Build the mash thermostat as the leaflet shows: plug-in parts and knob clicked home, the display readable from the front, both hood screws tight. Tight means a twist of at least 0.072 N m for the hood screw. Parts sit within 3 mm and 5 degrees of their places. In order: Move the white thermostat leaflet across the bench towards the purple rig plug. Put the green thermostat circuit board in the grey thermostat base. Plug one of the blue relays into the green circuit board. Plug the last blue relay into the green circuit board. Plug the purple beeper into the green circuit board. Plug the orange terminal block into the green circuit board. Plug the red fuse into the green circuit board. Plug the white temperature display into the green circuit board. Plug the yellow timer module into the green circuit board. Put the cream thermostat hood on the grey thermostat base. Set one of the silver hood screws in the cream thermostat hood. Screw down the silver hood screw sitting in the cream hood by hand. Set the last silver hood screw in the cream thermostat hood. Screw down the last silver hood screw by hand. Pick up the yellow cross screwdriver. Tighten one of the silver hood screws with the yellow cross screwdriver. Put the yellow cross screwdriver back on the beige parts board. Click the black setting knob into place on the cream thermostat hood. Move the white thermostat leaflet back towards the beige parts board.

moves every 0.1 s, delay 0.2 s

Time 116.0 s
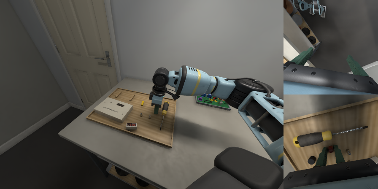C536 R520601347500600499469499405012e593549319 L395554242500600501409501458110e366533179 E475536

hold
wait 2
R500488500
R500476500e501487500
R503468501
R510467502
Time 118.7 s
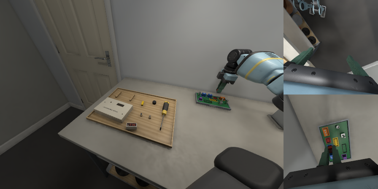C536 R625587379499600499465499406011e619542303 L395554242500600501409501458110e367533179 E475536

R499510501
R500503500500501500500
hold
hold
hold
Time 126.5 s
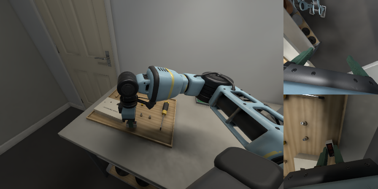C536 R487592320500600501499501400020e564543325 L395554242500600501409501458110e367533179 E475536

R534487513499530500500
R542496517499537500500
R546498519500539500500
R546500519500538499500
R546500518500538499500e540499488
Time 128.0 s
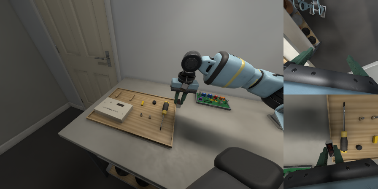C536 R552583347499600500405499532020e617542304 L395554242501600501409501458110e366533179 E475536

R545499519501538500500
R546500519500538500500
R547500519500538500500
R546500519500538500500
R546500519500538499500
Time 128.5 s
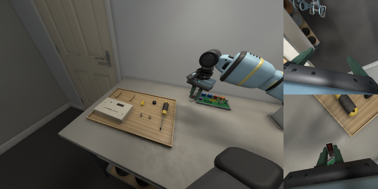C536 R577583358499600499450500587020e625542297 L395554242500600501409501458110e366533179 E475536

R546501519500538499500
R545501519500538500500
R542503517500536500500
R531511512500525500500
R517520507500513499500
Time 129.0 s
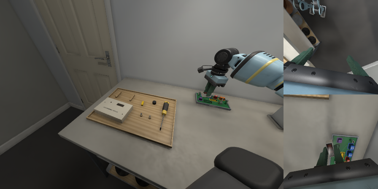C536 R599583367499600500512501599020e626543296 L395554242500600501409501458110e367533179 E475536

R506522503500505499500
R501518502
R500510500
hold
R500500500
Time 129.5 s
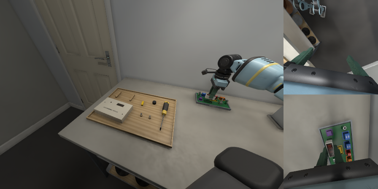C536 R608592371500600499537501593020e626545296 L395554242500600501409501458110e367533179 E475536

hold
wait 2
R500504500
R500509499501499499500
R500510499
R500508500
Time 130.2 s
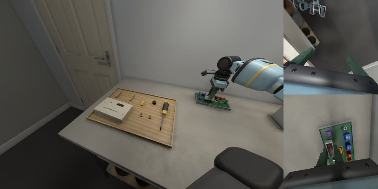C536 R608594371500600500536500593020e627545295 L395554242500600501409501458110e367533179 E475536

R500507500
R500506500
R500502500
R500500500
R500498500
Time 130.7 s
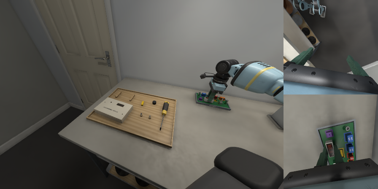C536 R608597371501600500536499593020e627546295 L395554242501600501409501458110e367533179 E475536

R500496500
R500496500
hold
hold
hold
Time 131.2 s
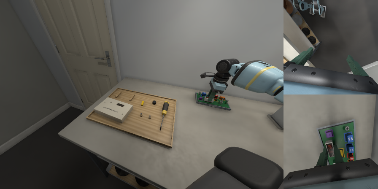C536 R608596370501600500536500593020e627545295 L395554242500600501409501458110e367533179 E475536

hold
R500502500
R500504500500500500514
R500503500500500500506
hold
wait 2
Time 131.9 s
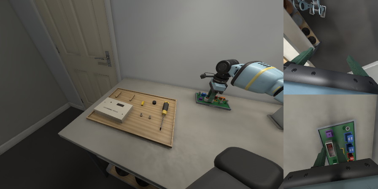C536 R608597371500600500536500593026e627546295 L395554242500600501409501458110e367533179 E475536

hold
R499488500e500494501
R496477500500499500506
R480476499500491500500
R462485498500482500500
R445492498500475500500
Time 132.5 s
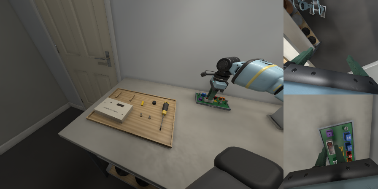C536 R607593371500600501535499594031e627544295 L395555242500600501409501458110e366534179 E475536

R436498497500471500500e484498518
R433500496500470500500e480496520
R434499497500470500500
R433499497500469500500
R433501497500469500500
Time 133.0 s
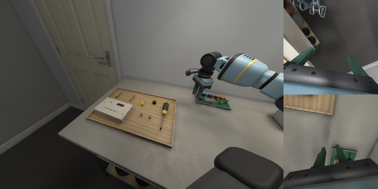C536 R575588369500600501485499599032e617542305 L395554242500600501409501458110e367533179 E475536

R433500497500470500500
R433499497500469500500e459496524
R432499496500469500500e456495522
R433500497500470501500e453496520
R433500497500470501500e449498518
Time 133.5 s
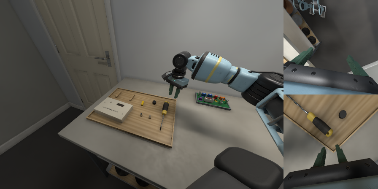C536 R543588367501600500438500578032e601542316 L395554242500600501409501458110e366533179 E475536

R435500497500470500500e447499514
R438501496500471500500e448499510
R447503497500476500500e456499505
R469508499501486500500
R488512500
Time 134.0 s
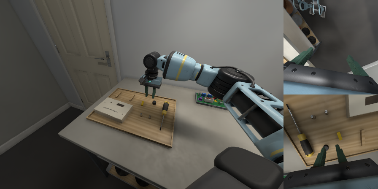C536 R508588365500600500406500533032e574541324 L395555242500600501409501458110e367533179 E475536

R499508501500499501500
hold
R500500500
hold
hold
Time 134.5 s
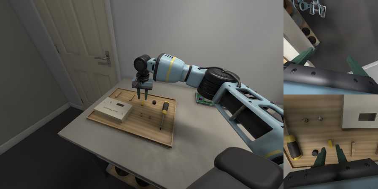C536 R499591364500600500402500520032e566541325 L395554242500600501409501458110e366533179 E475536

hold
hold
R501510500500501500492
R501520499500502500500
R501523499
R500517500
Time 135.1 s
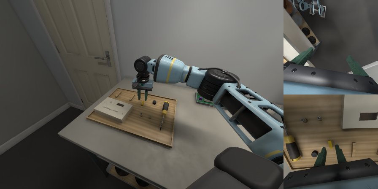C536 R500594364500600500402500521024e567542325 L395554242500600501409501458110e367533179 E475536

R500510500
hold
hold
R500500500500500500476
hold
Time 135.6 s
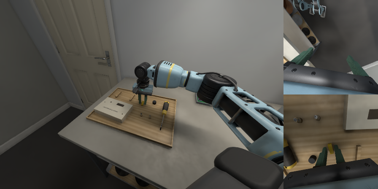C536 R500600364500600500403500522024e567546325 L395554242500600501409501458110e367533179 E475536

hold
hold
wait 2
R500487500
R501473500
R505465500501499500500
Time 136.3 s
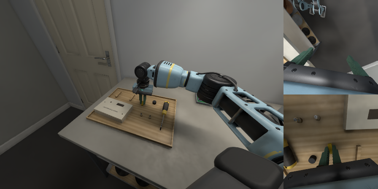C536 R500600364500600500403500522011e567545325 L395554242500600501409501458110e367533179 E475536

R514467500500497500500e510482499
R532477503500489500500e527486496
R551489504500482500500
R563497505500478500500
R568500505499477500500
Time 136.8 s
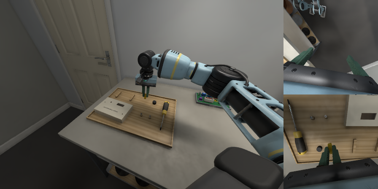C536 R509586365500600501401500511011e579540323 L395555242501600501409501458110e367533179 E475536

R568501505499477500500
R567501505500477499500
R567500505501477499500e542499479
R568500506500476500500e538500478
R567500506500476500500e534500478
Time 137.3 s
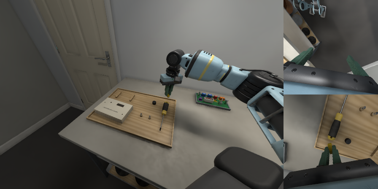C536 R542586368500600500404500473011e600542316 L395555242501600501409501458110e366534179 E475536

R568500506500477500500
R568500505501477500500
R568500505501476499500
R568501506501476499500
R567501506500477500500
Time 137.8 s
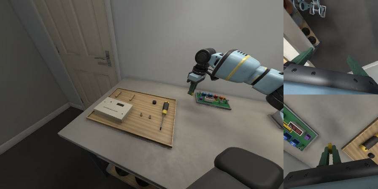C536 R578584371499600500424499435011e618541304 L395553242501600501409501458110e367533179 E475536

R565501506500477500500
R561502505501479499500
R543510503501485499500
R524519502501491499500e504500498
R509522502
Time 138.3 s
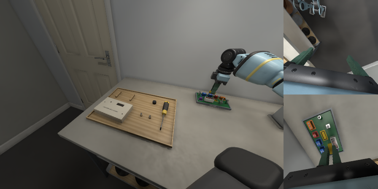C536 R616585374499600500459499409011e625543297 L395554242500600501409501458110e367533179 E475536

R503519502
R500512500
R499503500
hold
hold
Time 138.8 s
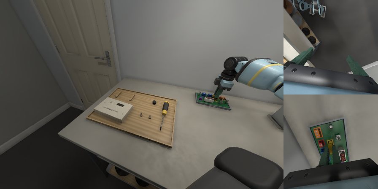C536 R620595375500600500464500407011e625544297 L395554242500600501409501458110e366533179 E475536

hold
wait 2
R500505500499500499500
R500510500499499498500
R499512500
R500509500
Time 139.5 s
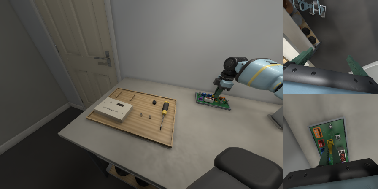C536 R620595375500600500464500407011e625544297 L395554242500600501409501458110e367533179 E475536

R500507500
R500506500
R500504501
R500502501
R500500501
